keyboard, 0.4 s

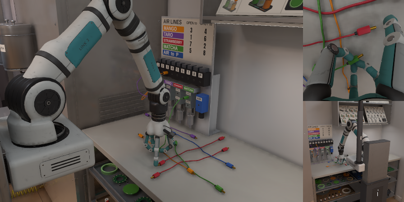R 27 574 1030, 0 100 -1, -91 0 41, 10, tips 0 -14 132, 99 -32 140, 6 11 131, -7 11 131, -99 -32 140. Base. Camera 594, 0 32 95, 100 0 0

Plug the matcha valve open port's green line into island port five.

> d5 r8 w9 e5 x10 index -5 2 2 middle 1 0 1 ring 0 -1 0 little 2 0 1
